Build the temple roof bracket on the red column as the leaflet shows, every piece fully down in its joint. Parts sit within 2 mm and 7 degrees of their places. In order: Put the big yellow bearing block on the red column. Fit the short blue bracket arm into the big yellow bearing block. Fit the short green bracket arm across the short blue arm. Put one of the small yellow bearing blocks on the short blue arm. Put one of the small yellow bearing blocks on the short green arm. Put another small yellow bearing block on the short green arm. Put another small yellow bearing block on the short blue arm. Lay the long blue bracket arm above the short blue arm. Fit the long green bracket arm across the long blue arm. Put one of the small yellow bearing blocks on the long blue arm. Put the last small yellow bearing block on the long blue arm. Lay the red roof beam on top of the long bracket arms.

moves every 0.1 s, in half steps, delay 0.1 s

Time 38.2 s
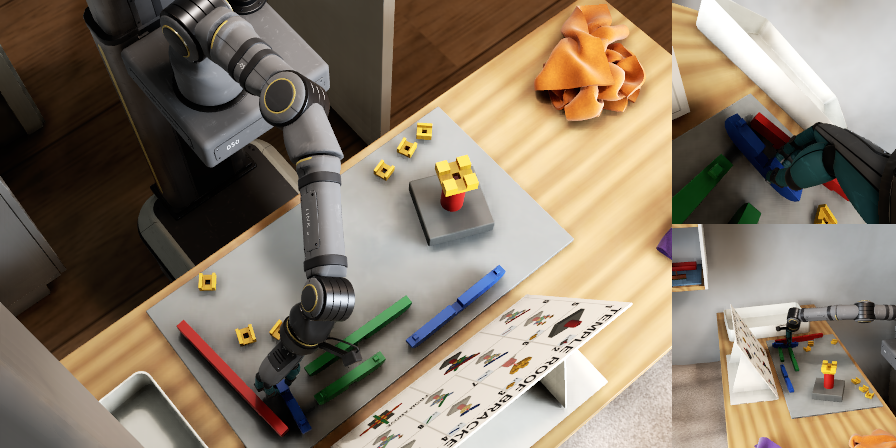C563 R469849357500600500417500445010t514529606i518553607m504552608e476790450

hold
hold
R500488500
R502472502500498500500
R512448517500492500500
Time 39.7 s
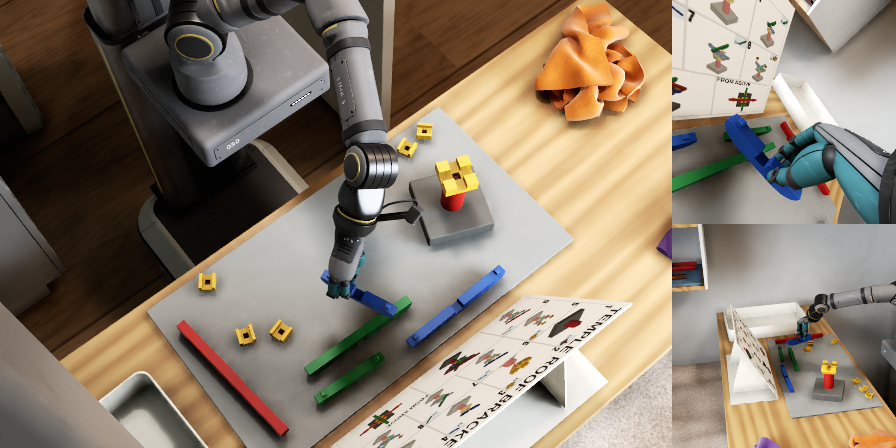C563 R500820393501600499461499408010t513530606i518554607m504553608e483757492

R591458604502450500500
R591464604502452500500
R592470606502452500500
R592478608500454500500
R590486608500456500500e472488550
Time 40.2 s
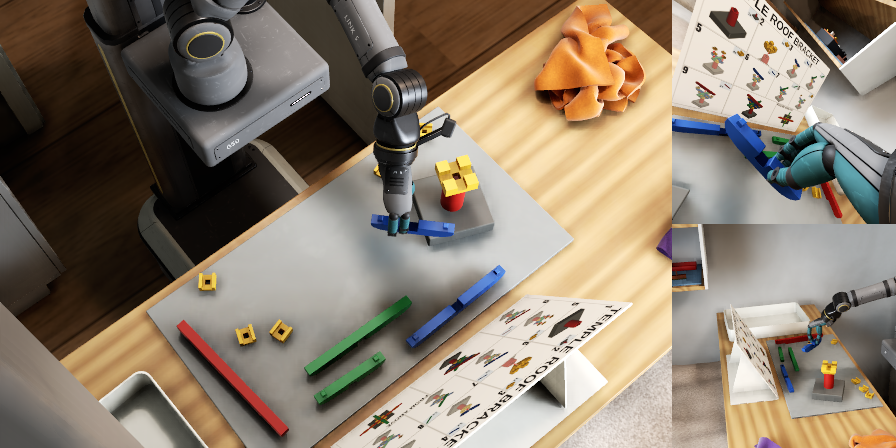C563 R520813417501600500497500400010t513530606i518554607m504553608e475749506

R579494601502462500500e479494543
R567502586502468500500
R550508566502474500500
R536512548500478500500
R522512528500484500500
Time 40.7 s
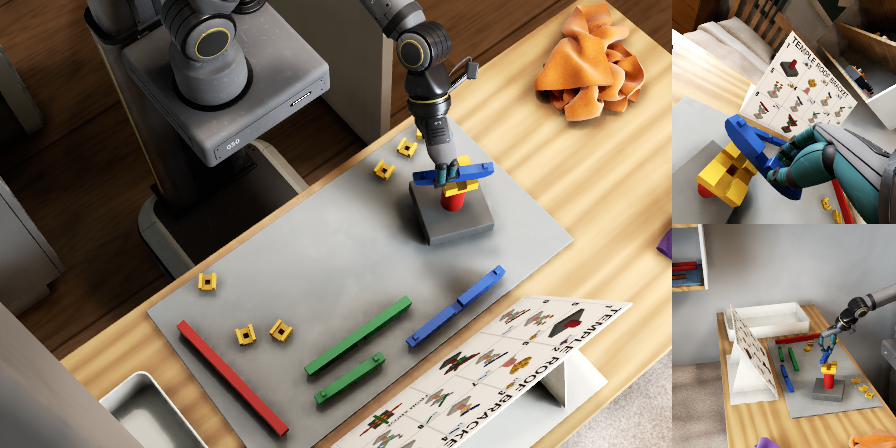C563 R535813435500600500521500402010t513530606i518554607m504553608e472748514

R510510513502488500500
hold
hold
hold
hold
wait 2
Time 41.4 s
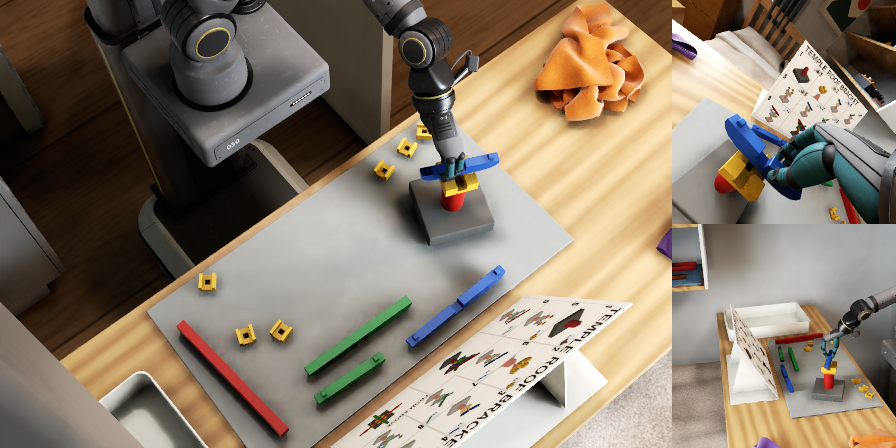C563 R536815437500600501526500404010t513530606i518554607m504553608e471748513

hold
hold
hold
R498500498
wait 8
R498500498498498498500
R498500498496496499500
R498500500492494499500
R498500502492494499500
R498502502492496499500
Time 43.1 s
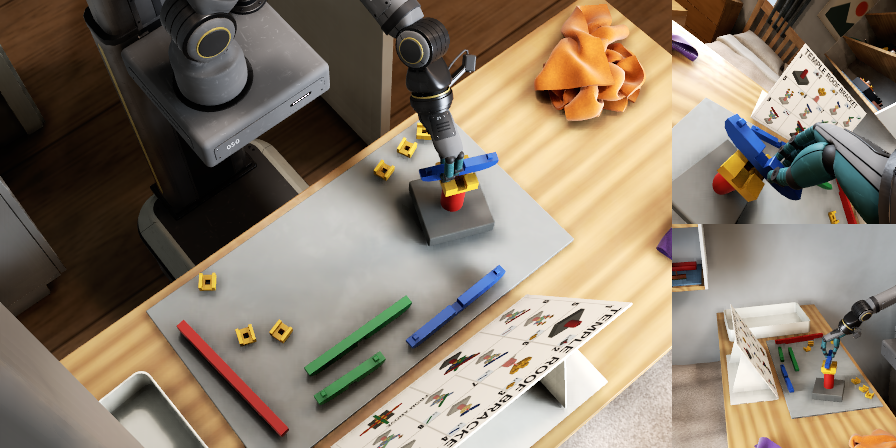C563 R536815437501600497529497404010t513530606i518554607m504553608e470748515

R498506500496498499500
R498508498
R498510498
R498512498
R500514498
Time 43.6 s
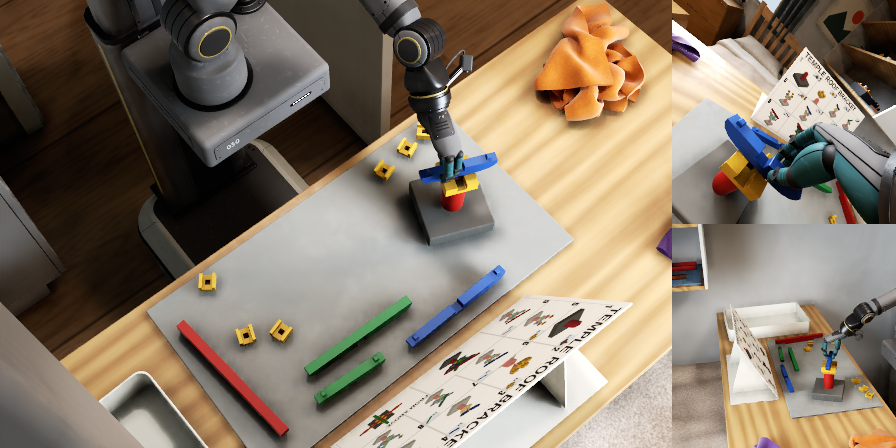C563 R536817437502600495530494405010t513530606i518554607m504553608e471748516

R500514498
R500512498
R498508498
R498506498
hold
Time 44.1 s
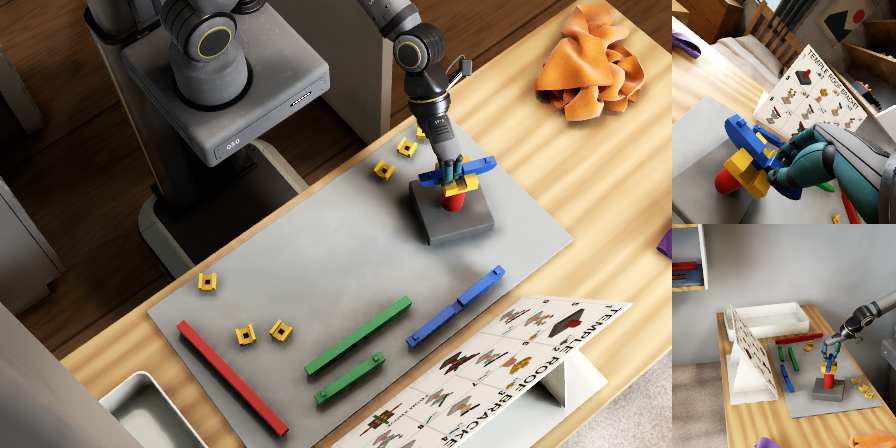C563 R536819437502600495530494405010t513530606i518554607m504553608e472749516

hold
Rt497506498i499491498m500489496
Rt499503499i500496499m500495498
Rt500501500i500501500m500501500
Rt501501499
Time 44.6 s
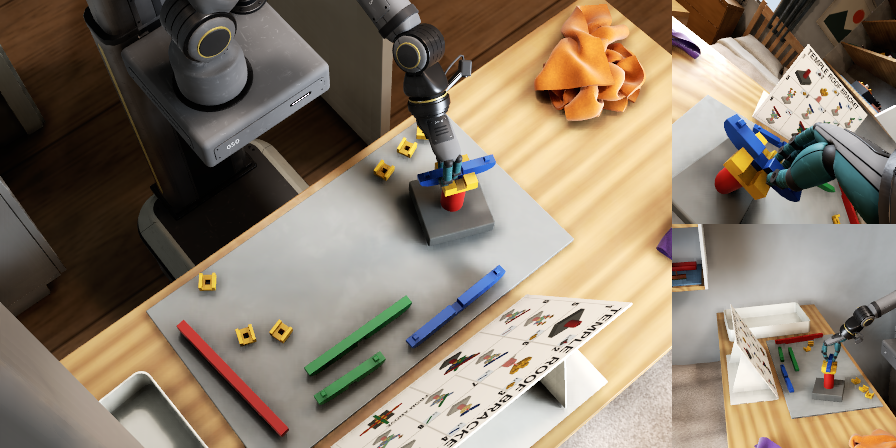C563 R536819437502600495530494405012t513528606i518553607m503552608e472749516

R500500498t500500499i500503500m500503500
R500496498t500499500i500503500m500503500
R500484498t500496500i500504500m500505500
R498470496t500491499i500507499m501507498
R495464493t500490499i499508499m500507498
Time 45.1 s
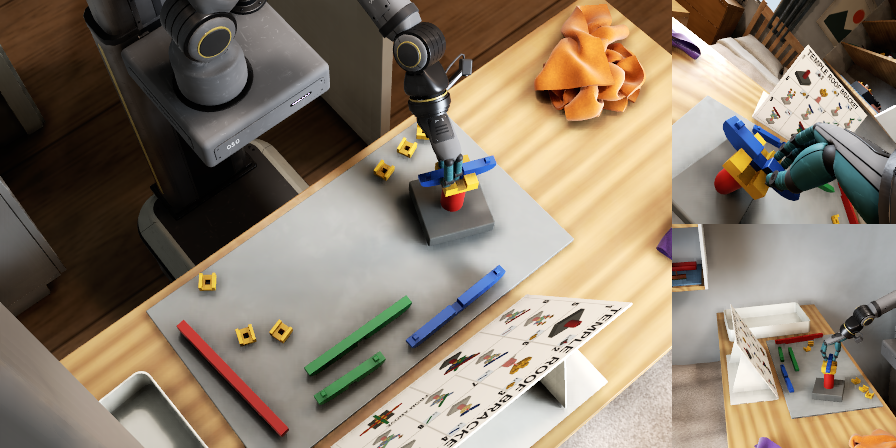C563 R536817437502600495530495405021t513524606i518559607m503558608e471748516

R490464483500498500500t500493499i499504499m500504498
R477476457500496500500i499499499m500501498
R463490428502494500500m500499499
R447508396502492500500i500498500
R436522375502490502500
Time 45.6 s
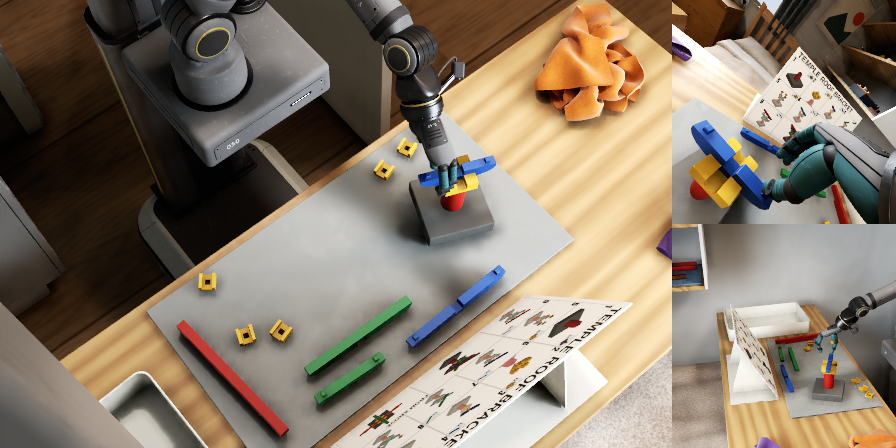C563 R530813427502600496533495406031t513518605i517561605m504561605e468745508

R429532366502486502500
R429540364502484500500
R431548367502482500500
R432554369502480500500
R432560371502478502500
